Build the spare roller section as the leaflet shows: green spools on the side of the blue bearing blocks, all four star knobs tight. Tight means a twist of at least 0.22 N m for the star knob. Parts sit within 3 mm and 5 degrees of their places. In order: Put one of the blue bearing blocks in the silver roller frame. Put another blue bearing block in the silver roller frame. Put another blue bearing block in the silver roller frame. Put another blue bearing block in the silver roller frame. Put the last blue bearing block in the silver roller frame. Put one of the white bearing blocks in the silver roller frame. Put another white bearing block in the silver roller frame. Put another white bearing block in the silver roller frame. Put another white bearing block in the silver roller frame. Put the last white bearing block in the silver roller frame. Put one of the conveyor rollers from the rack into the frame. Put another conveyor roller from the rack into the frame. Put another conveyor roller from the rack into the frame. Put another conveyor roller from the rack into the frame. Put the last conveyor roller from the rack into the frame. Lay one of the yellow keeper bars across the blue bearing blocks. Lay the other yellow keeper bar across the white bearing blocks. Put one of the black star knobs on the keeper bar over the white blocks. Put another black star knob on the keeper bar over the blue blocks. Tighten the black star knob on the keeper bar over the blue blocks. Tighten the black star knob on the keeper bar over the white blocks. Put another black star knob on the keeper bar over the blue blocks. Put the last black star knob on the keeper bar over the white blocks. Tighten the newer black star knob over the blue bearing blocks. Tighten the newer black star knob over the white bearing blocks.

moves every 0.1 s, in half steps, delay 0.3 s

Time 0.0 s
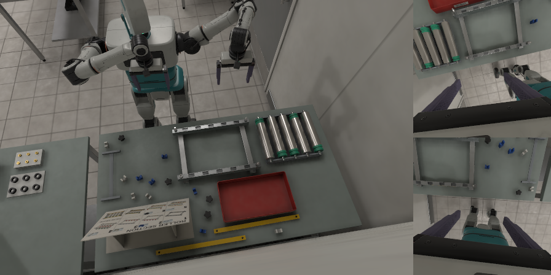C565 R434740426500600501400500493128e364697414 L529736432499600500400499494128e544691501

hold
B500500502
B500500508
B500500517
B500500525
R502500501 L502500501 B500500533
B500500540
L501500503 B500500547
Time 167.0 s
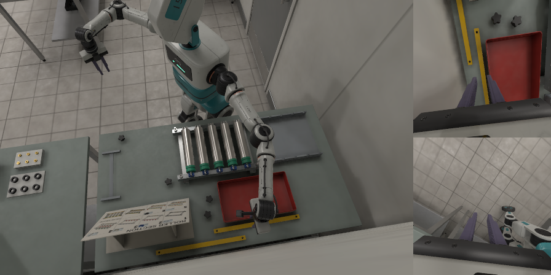C565 R349781487501600500583499555030e376731555 L549789278501600498484502599026e553729354

L499560494
L500548500
L502542501
L502540501
L500538500
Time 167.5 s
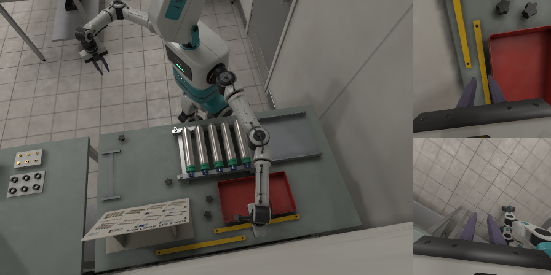C565 R349781487501600500583499555030e376731555 L549807276502600497484503599034e550734353

L500534500
L500520497
L501508496
L501504496
L501506496
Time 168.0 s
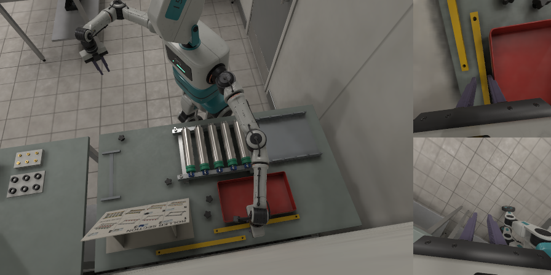C565 R349781487501600500583499555030e376731555 L549818276501600497484503599034e548738352

hold
L501508498
hold
L503508497500500500466
hold
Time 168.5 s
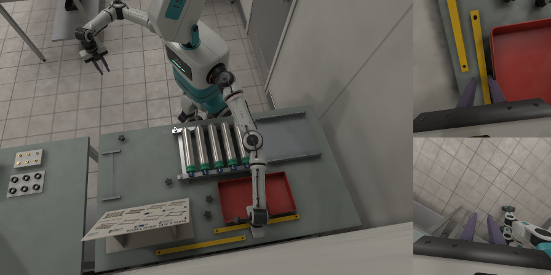C565 R349781487501600500583499555030e376731555 L549818276501600497484503599034e546738351

hold
hold
hold
hold
L501508498
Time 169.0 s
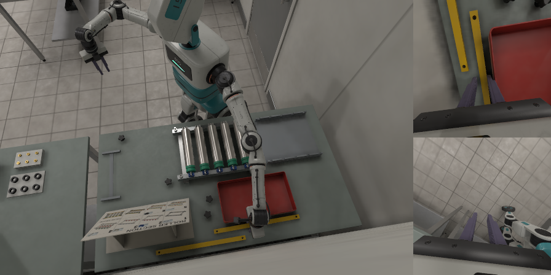C565 R349781488501600500583499555030e376731555 L549818276501600498484502599020e545739351

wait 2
L501496498
L501482498
L500464500
L499450504
L499444502
L499444502
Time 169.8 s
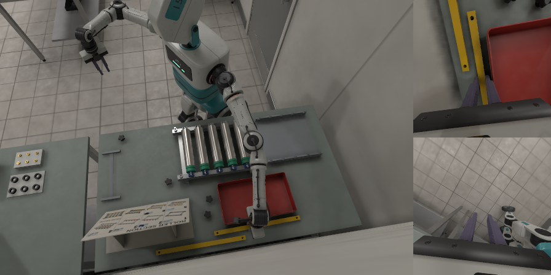C565 R349781487501600500583499555030e376731555 L549816275501600498484503599020e547737352

L497450503
L500458503
L502476501
hold
hold
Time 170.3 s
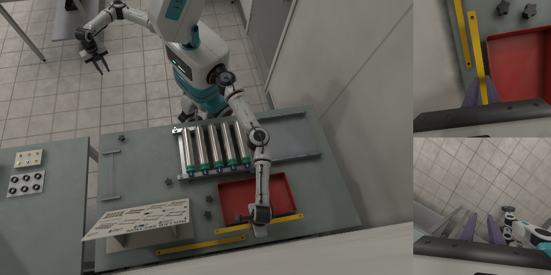C565 R349781487501600500583499555030e376731555 L549802276501600497484503599020e551732353

hold
hold
L484494520
L468488543
L458482569
L447478585503502503500
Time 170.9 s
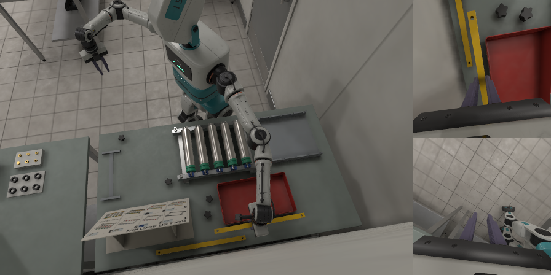C565 R349781487501600500583499555030e376731555 L549800276501600497484503599020e551732353

L437478593504502501500
L432478597
L432480600
L434482601504500501500
L437482601e519502515
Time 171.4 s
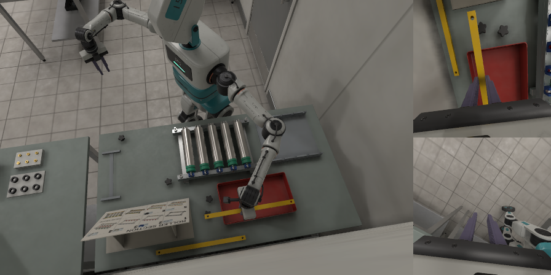C565 R349781487501600500583499555030e376731555 L534795297502600497485503599020e570730365

L437482601504502501500e512504510
L435482599504502501500e506504502
L435480597e497500495
L442486584504500501500e492502491
L453496570
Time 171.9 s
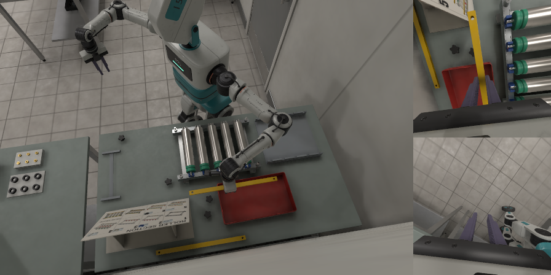C565 R349781487501600500583499555030e376731555 L516790323501600499485502599019e575730369

L471512546
L487526523
L497522507
hold
L500500500
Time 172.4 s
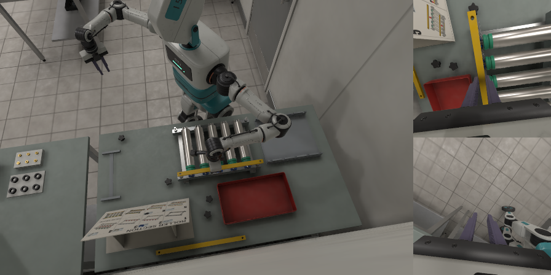C565 R349781487501600500583499555030e376731555 L504790341501600500485500599019e574730368

hold
hold
L500502497
L500504497
L501508498
L501510498
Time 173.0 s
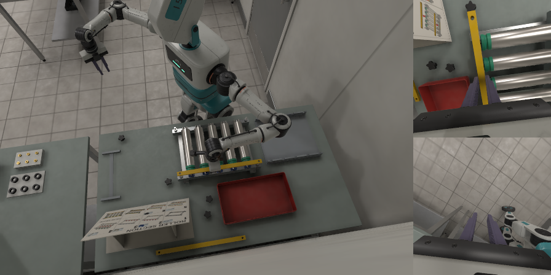C565 R349781487501600500583499555030e376731555 L504793342500600501485499599019e574730368

L500510500
L500510500
L500510500
L500510500
L500510500
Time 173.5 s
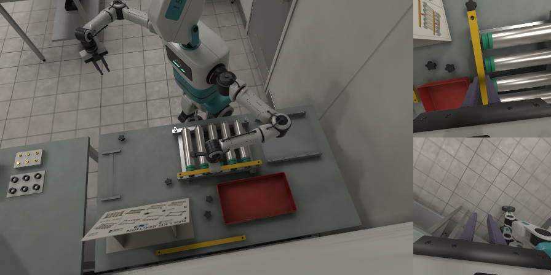C565 R349781487501600500583499555030e376731555 L504795341500600501485499599019e574730368

L498510499
L500510500
L500510500
hold
hold
